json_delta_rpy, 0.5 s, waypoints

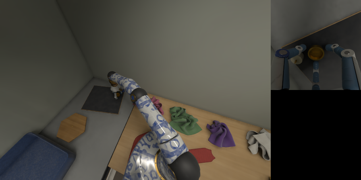R 443 525 862, 0 0 -100, -74 67 0, 62, tips 0 -39 147, 33 19 146, -33 19 146. Base. Head 20 52. Camera 11 177 1607, 58 21 -79, 34 -94 0

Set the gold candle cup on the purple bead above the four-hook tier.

{"arm": {"position": {"x": 0.1, "y": 0.2, "z": -6.3}, "rotation": {"roll": 0.1, "pitch": -0.1, "yaw": 0.0}, "grip": 0.40, "thumb": {"thumb_x": 0.0, "thumb_y": 4.2, "thumb_z": 0.0}, "index": {"index_x": -2.4, "index_y": -1.9, "index_z": 0.0}, "middle": {"middle_x": 3.1, "middle_y": -2.1, "middle_z": 0.7}}, "base": {"forward": 0.2, "left": 0.0, "turn_left": 0.0}}
